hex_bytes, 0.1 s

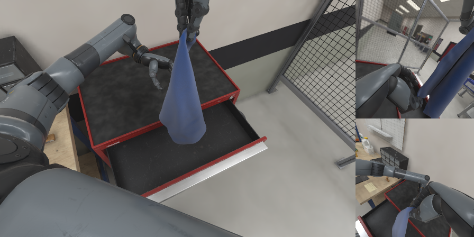R 19 225 350, -14 94 -31, -68 14 72, 0, tips 15 39 124, 24 50 125, 6 50 126, -13 48 121. L -36 486 443, 25 45 -86, -96 -1 -28, 32, tips 17 -24 123, 26 -71 124, 6 -73 124, -15 -72 121. Camera 1623, 0 84 53, 100 0 0

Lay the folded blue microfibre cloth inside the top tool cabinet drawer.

800800800800800800FFC8008008008008008008008008008008008008207FE851800800800AA080082C8097FF7F2808800800800800800800
